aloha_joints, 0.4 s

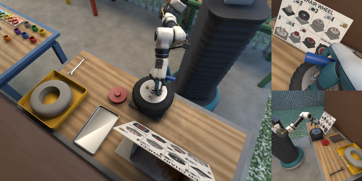R joints 11 33 105 31 -71 33, 515 -363 209, 13 29 -95, 95 -32 3, 66, tips 15 -12 123, 19 31 78, 4 106 126, -9 37 59, -21 37 54. Torso joints 462. Base. Camera 961 -440 887, -51 -7 -86, -13 99 -1
[0.184, 0.577, 1.834, 0.548, -1.235, 0.582, 0.69, 0.015, -0.012, 0.123, 0.019, 0.031, 0.078, 0.004, 0.106, 0.126, -0.009, 0.037, 0.059, -0.021, 0.037, 0.054, 0.462, 0.000, 0.000, 0.000]

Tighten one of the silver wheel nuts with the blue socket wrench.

[0.213, 0.444, 1.833, 0.239, -1.330, 0.831, 0.68, 0.015, -0.013, 0.124, 0.018, 0.032, 0.078, 0.004, 0.106, 0.125, -0.011, 0.039, 0.058, -0.022, 0.038, 0.055, 0.462, 0.000, 0.000, 0.000]
